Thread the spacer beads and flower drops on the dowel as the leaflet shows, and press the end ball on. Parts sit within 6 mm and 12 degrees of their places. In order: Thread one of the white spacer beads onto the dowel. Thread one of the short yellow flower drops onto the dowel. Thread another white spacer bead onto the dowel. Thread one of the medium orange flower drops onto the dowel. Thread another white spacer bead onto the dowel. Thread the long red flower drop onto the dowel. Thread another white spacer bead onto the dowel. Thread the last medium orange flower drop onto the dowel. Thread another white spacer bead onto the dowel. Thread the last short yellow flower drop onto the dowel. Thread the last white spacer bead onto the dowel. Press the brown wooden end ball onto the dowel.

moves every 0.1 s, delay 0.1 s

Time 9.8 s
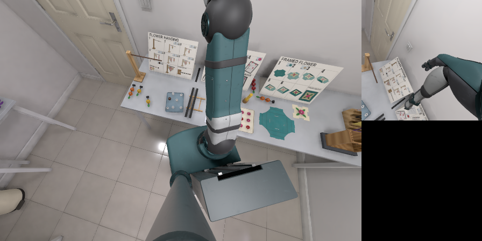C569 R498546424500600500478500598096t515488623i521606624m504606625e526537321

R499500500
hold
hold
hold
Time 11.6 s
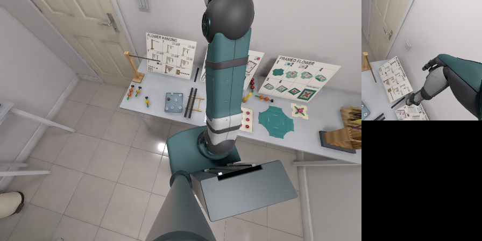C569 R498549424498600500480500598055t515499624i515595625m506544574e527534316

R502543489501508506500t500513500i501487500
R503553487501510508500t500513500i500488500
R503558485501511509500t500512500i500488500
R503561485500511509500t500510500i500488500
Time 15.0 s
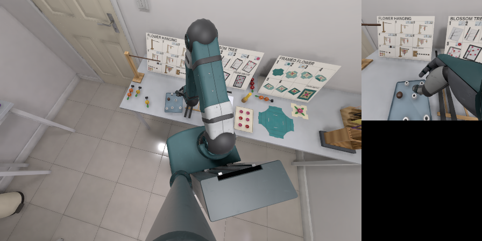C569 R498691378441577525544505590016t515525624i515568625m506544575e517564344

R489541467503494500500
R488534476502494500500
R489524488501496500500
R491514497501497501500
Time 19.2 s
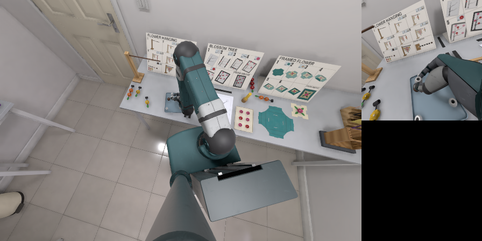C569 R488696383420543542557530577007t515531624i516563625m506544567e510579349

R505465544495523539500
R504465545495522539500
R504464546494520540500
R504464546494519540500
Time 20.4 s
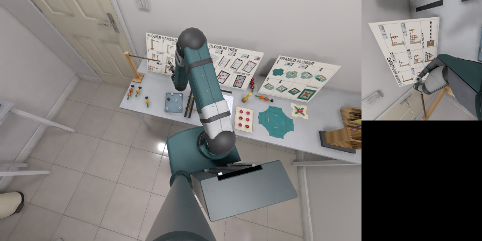C569 R483663425450470581513590541007t515531624i516563625m506544567e511568345

hold
hold
R498500500501499499500
R495501501502499499500
R490501503504498499500
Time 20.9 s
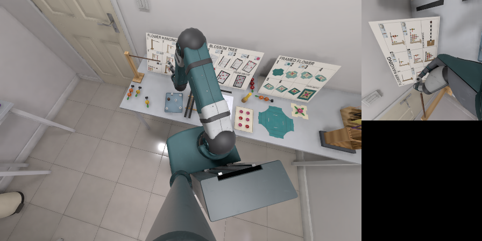C569 R482663425449470580513590542007t515531624i516563625m506544567e511569345

R486501504506497498500
R484501505507497498500
R484501505506497499500
R488501503505498499500
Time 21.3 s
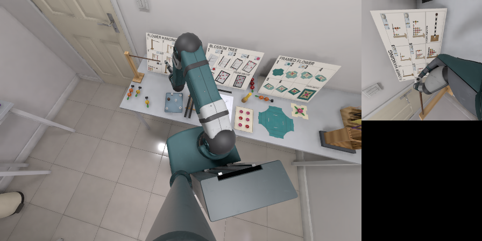C569 R477663427445465576513586550007t515531624i516563625m506544567e509573346

R493500502503498499500
R497500501
R499500500
R500500500500500500500
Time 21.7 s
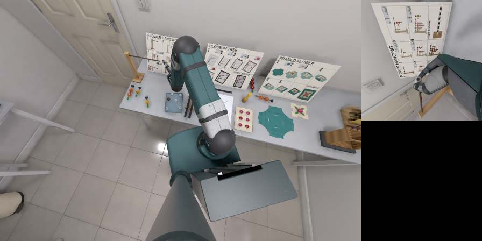C569 R474663427443463573513584553007t515531624i516563625m506544567e507576347

R500500500
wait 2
R496501501507499498500
R492501503514498496500
R492502503512498497500
R493501502507499499500
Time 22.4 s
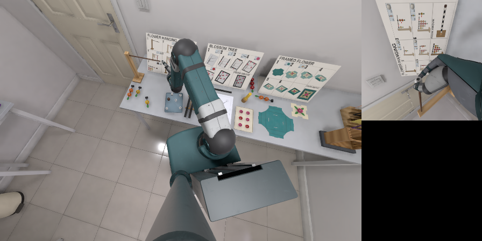C569 R472663428441457568515578561007t515531624i516563625m506544567e506580348

R493500502504499499500t501505499m500500499
R493500502
R492500502500499500500
R491500503
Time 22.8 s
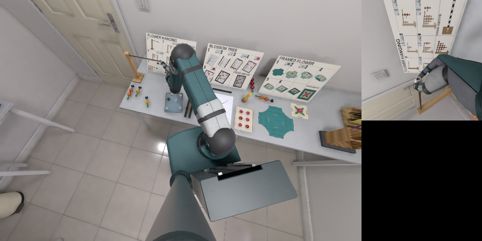C569 R468663429439454564515573567007t516531625i516563625m506544567e504584349

R490500503500499500500
R489500503500498500500
R488500504
R489500504
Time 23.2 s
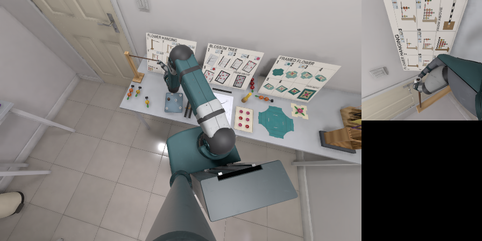C569 R464663430438453563513573567007t515530625i516562625m506544567e502585348

R494500502500499500500
hold
hold
Rt501503499i500498499
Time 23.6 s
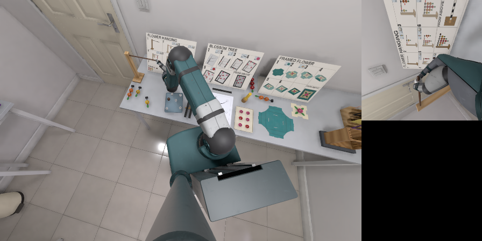C569 R462663430437453562513573568007t515530625i516562625m506544567e502586348

Rt501500500i500499500
Rt500498500i500502500
R502500500t500496500i500505500
R506500499499501500500t500496500i500505500
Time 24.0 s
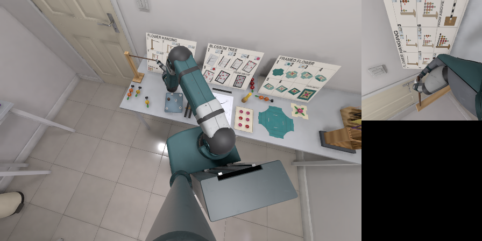C569 R462663430437453562513573567011t515528625i516564625m506544567e502586348

R510500497500501499500t500496500m500500502
R515502491501501493500t500498500
R515506485501501486500m500500502
R499510481502497474500m500500502
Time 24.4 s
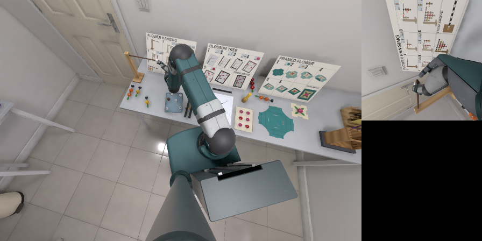C569 R467664428435458563519571567016t515525625i516568625m506544568e504584348

R481514478503491464500i499501500m500500502
R471516477504487460500m500500502
R469517477504484459500m500500502
R469516478505482459500m500500502
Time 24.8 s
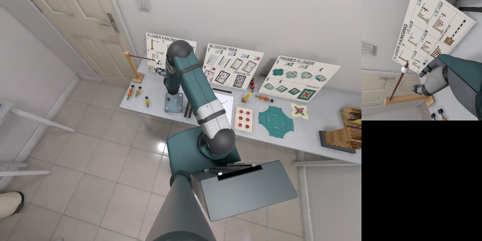C569 R456673417413502549544548576016t515525625i515569625m507544571e501577344

R468516478505480460500m500500502
R466515478505478462500m500500502
R466515479505476463500m500500502
R466516478506474464500m500500502
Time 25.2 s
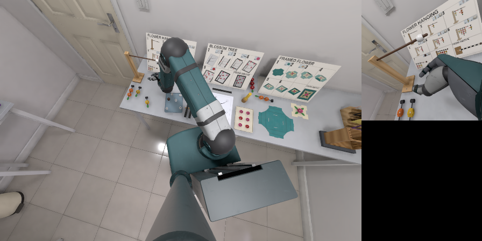C569 R444681408414544526538521590016t515525625i515569625m507543573e497573341

R465516478506472466500
R465515478506470467500
R466516479506469469500
R468524482506469471500
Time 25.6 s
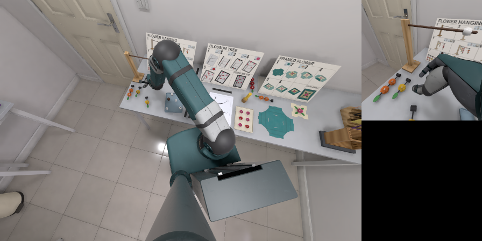C569 R431689398441581500502501600016t515525625i515569625m507543574e491571336

R472533486505472475500
R483538495503482484500
R494537503502492493500
R500528505501498498500
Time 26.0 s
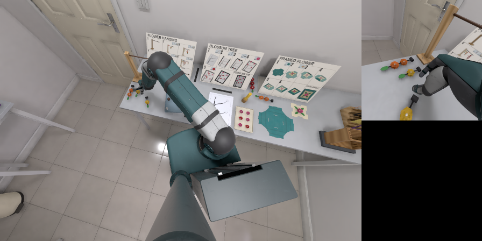C569 R423706395471595490468500595016t515525625i515569625m507543574e484585336

R501518504
R501508502
hold
hold
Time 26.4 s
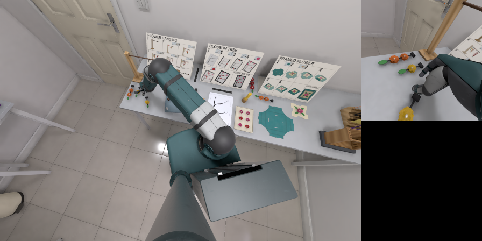C569 R423711396472595490468500595016t515525625i515569625m507543574e483589337

hold
hold
hold
R500500501
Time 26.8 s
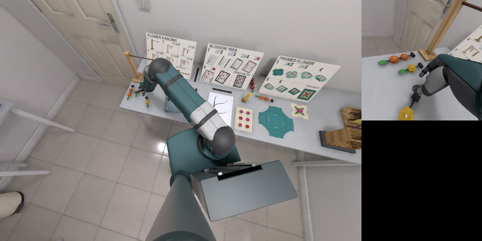C569 R423711396471595490468500595016t515525625i515569625m507543574e483589337

hold
hold
hold
R501499500
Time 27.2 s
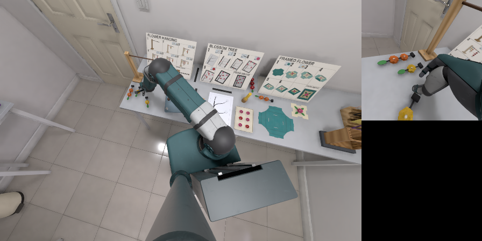C569 R423711396471595490468500595016t515525625i515569625m507543574e483589337

hold
hold
hold
hold
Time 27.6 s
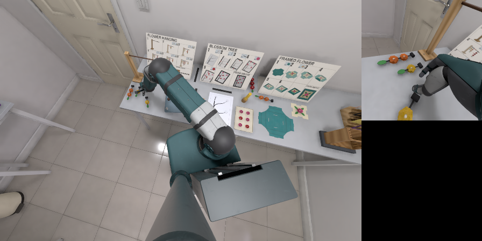C569 R423711396471595490468500595016t515525625i515569625m507543574e483589337

hold
hold
hold
hold
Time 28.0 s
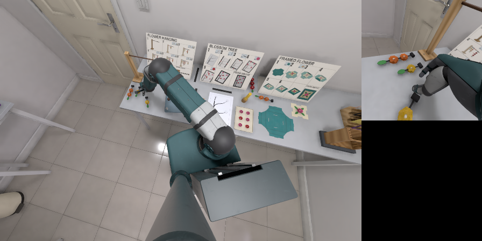C569 R423711396471595490468500595016t515525625i515569625m507543574e483589337

hold
hold
R499502497t500506500i500495500
R498505494500499500500
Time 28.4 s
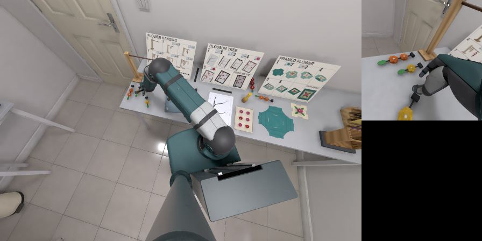C569 R423711396471595490468500595016t515525625i515569625m507543574e483589337

R497512489500498500500t500506500i500495500
R497517486500498500500t500505500i501495500
R501519490t500505500i501495500
R506517497500501500500t500505500i501495500
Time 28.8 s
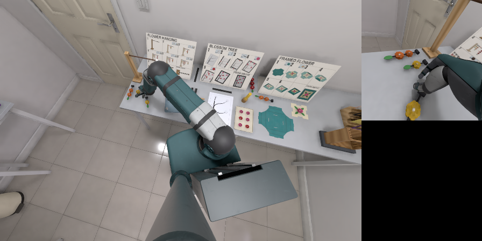C569 R422717391472595490466500594004t515533625i516561625m507543574e481593336

R511511504500502500500t500506500i500495500
R513503508500503500500t500506500i500495500
R511494508t499506500i500495500
R509489505500503502500t500505500i501495500
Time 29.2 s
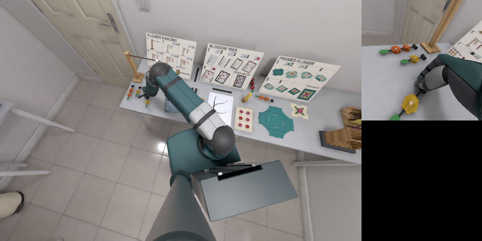C569 R426720393471595490469500595000t515539625i516556626m507543574e482595337

R517487500499511509500i501495500
R526489495497519517500t501506498i501495498m500500499
R529492493497522520500t500506498m500500497
R528496493497520520500i500495498
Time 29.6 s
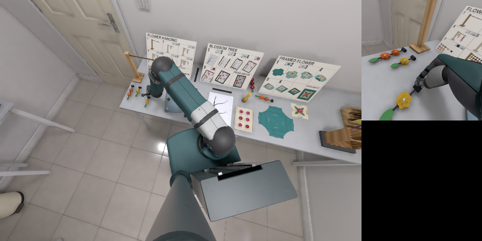C569 R434715392454589496488499599000t515542625i517553626m507543574e485589339

R521498495497515515500m500500497
R513499497498509510500i501495499m500500497
R506500498499504505500
hold
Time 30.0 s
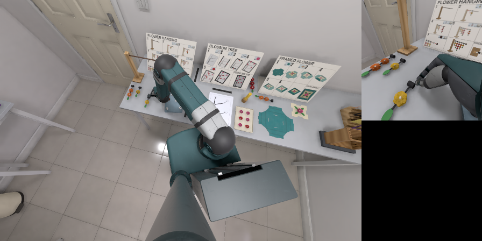C569 R441713391437578504507501600000t515542625i516553626m507543569e488589341

R500500500500500500500m500500499
hold
hold
hold
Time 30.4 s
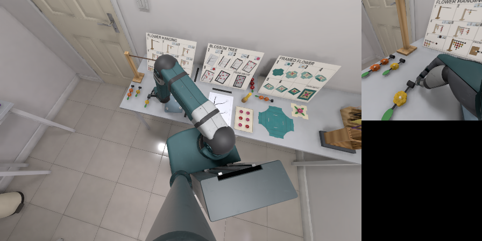C569 R441713391437578504507501600000t515542625i517553626m507543568e488589341

hold
hold
hold
hold
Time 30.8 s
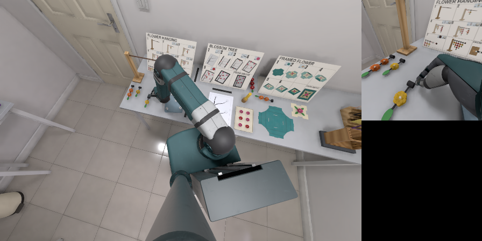C569 R441713391437578504507501600000t515542625i517553626m507543568e488589341

hold
hold
hold
R500501500
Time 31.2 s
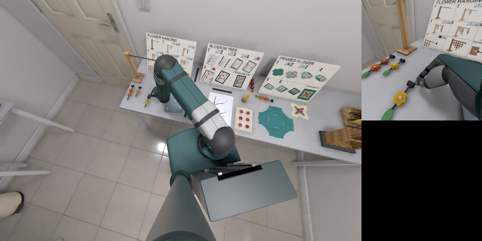C569 R441713391437578504507501600000t515542625i517553626m507543568e488589341

Rt501501499i500499499m500500501
R499502500t500491500i499508500m500500504
R498503500t500484500i498514500m500500506
R495508501500499500500t500485500i499514500
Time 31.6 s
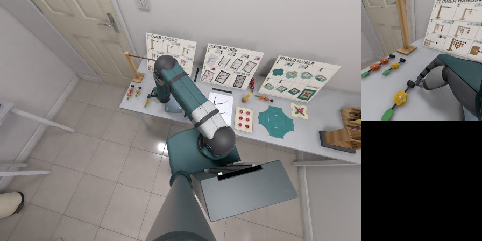C569 R441714391437578503507502600001t515535625i516560626m507543572e488590341

R492512501t500490500
R491514501500499500500
R491512501500499500500
R493509500500499500500
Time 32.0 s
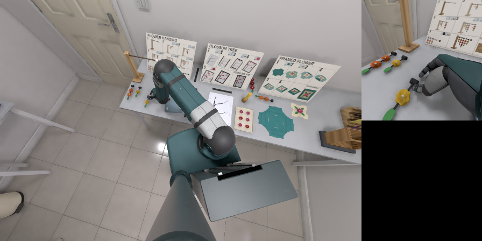C569 R437719391437578502506502600015t515526625i515568626m507543574e487594341

R495505500
R498503500
hold
hold
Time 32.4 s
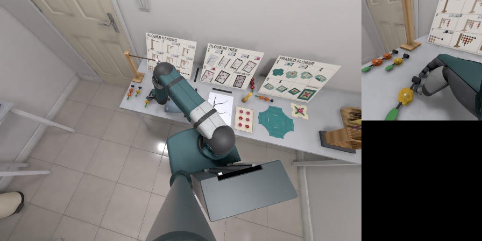C569 R435721391437578502505502600015t515526625i515569626m507543574e486598341

hold
R499500500t500507500i500495500
hold
Ri500494500
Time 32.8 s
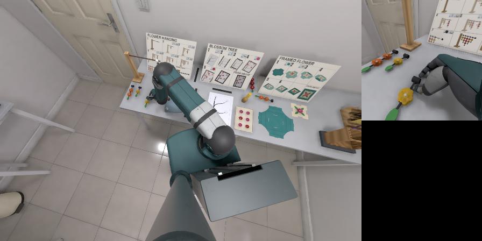C569 R435721391437578502505502600009t515530625i515565626m507543574e486598341

Rt500505500i500494500
Rt500505500i500494500
Rt500502499i500497499
Rt501506498i501494498m500500498
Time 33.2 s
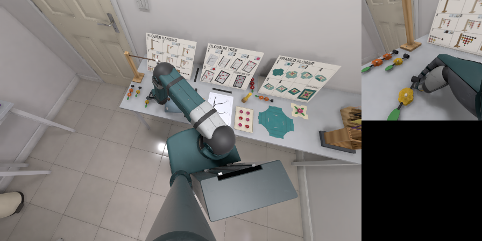C569 R435721391437578502505502600005t515532625i515562626m507543574e486598341

Rt501510496i502490496m500500497
Rm500500497
Rt501511497i502490497m500500497
Rm500500497
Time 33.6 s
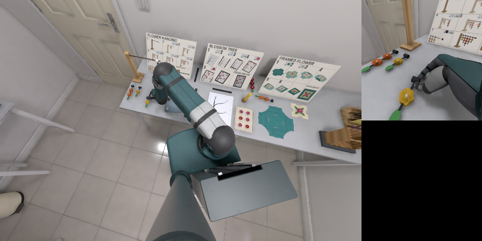C569 R435721391437578502505502600004t515533624i516561625m507544571e486598341

Rm500500497
hold
Ri501490497m500500497
hold
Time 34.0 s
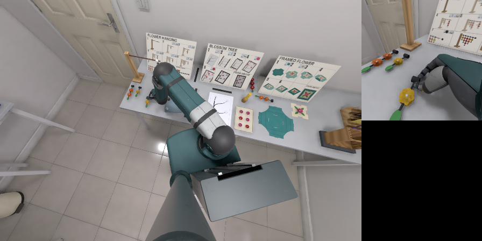C569 R435721391437578502505502600004t515534624i516561625m507544568e486598341

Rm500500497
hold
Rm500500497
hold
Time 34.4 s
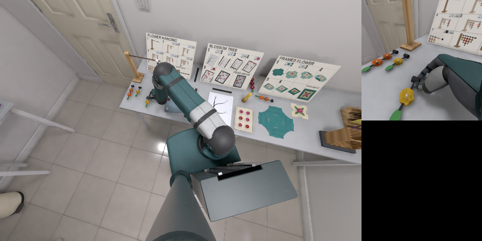C569 R435721391437578502505502600004t515534624i516561625m507544565e486598341

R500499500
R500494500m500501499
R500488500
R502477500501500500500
